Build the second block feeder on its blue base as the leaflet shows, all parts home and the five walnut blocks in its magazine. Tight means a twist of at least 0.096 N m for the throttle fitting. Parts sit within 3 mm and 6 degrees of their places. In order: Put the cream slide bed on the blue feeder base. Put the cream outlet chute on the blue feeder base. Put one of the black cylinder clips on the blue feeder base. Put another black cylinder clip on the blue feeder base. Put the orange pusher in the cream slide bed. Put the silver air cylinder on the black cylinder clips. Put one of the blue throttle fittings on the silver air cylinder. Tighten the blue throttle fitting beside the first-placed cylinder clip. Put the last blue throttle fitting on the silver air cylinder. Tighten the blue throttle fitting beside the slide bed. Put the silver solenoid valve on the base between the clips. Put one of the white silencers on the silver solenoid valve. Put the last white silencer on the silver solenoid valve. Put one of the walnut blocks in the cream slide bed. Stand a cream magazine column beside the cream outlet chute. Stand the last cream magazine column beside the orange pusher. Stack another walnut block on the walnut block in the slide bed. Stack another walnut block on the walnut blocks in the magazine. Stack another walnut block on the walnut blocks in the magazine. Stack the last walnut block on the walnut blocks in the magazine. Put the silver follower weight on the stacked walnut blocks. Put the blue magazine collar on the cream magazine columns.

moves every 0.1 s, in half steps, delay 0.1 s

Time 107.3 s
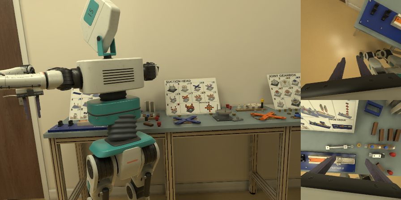C511 R441571628500600500599500486118e511518651 L334571550500600499587500549045e328514475

B499500439
B499500433
L502500502 B499500428
B498500424
R502500500 B498500423
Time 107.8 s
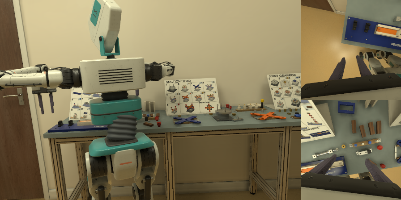C511 R467571628500600500592500460118e540518631 L343571580500600499597500525045e317514510

B498500423
B499500424
B499500426
B498500430
B498500435
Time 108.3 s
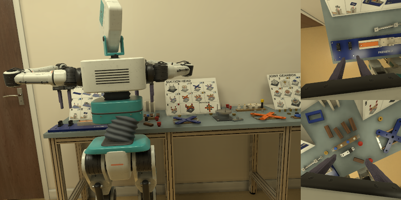C511 R494571619500600500577500436118e565518601 L361571609500600499600500496045e316514549

B499500442
L498500500 B499501450
R498500502 B499501459
B499500469
B500499479
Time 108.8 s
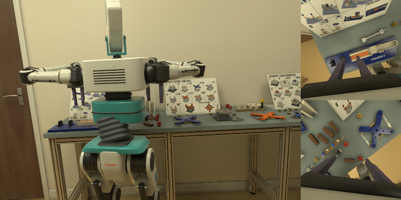C511 R508571610500600500564500423118e575518579 L376571623499600499598500478045e321514573

L500500500 B500500489
R498500500 L498500498
hold
hold
hold
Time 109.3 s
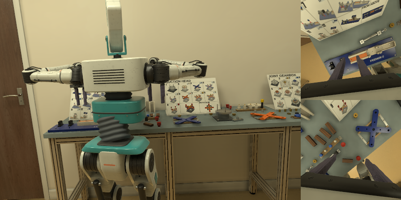C511 R509571609500600500562500422118e575518577 L377571625499600500597500476045e322513575

hold
hold
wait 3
R508500498500496500460 L506504502500492500495
R520500496500492500460 L512506504500482500500
R530500495500488500460 L520510504500474500500
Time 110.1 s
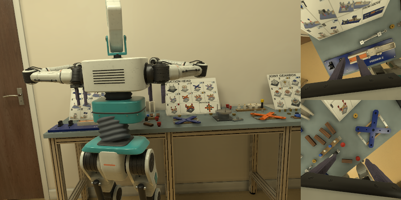C511 R511571608500600500565500424105e577518576 L379572625500600500598500483039e322514576

R536500493500486500460 L524512506500468500500
R538498493500484500476 L524514506500466500500
R538498493500484500500 L524514508500464500500
R538500491500484500500 L526512507500464500500
R538500491500484500500 L524512506500466500500
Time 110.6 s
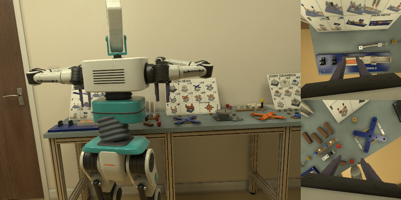C511 R522571606500600500575500434078e583519566 L386575627499600499599501516040e325517584

R540500493500484500500 L524514506500466500500
R540498493500484498500 L524514508500466500500
R538498491500484498500 L524514508500466500500
R538498491500484500500 L524514506502464498500
R538500493500484500500 L524514506502464498500
